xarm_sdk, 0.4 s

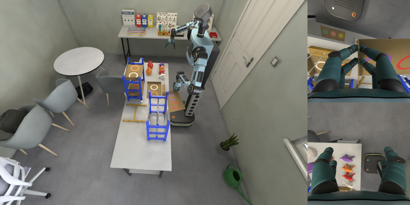R 252 -560 276, 8 -15 -99, -100 0 -8, 112, tips 19 -66 131, 19 66 131, -19 66 131, -19 -66 131. L 209 169 145, 9 7 -99, -24 97 5, 0, tips 19 5 130, 19 -7 131, -19 -7 130, -19 6 130. Base. Camera 453 1212 1262, 1 -60 -80, -100 -3 1
right.set_servo_cartesian([251.7, -560.2, 275.6, -175.3, -8.4, -90.8])
right.set_gripper_position(850)
right.move_thumb(18.6, -65.9, 131.1)
right.move_index(18.6, 65.9, 131.1)
right.move_middle(-18.6, 65.8, 131.2)
right.move_ring(-18.6, -65.7, 131.2)
left.set_servo_cartesian([209.0, 169.3, 145.0, 177.1, 5.9, -166.2])
left.set_gripper_position(0)
left.move_thumb(18.6, 5.5, 130.2)
left.move_index(18.6, -7.1, 130.6)
left.move_middle(-18.6, -6.8, 130.3)
left.move_ring(-18.6, 5.9, 130.3)
base.move(0.0, 0.0, 0.0)

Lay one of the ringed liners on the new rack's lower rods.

right.set_servo_cartesian([251.8, -559.9, 275.9, -175.3, -8.5, -90.8])
left.set_servo_cartesian([172.7, 294.8, 101.6, 177.4, 6.6, -169.0])
left.move_thumb(18.6, -14.3, 118.4)
left.move_index(18.6, 22.8, 109.6)
left.move_middle(-18.6, 21.9, 110.6)
left.move_ring(-18.6, -22.7, 110.7)
base.move(0.1, -0.2, 0.0)
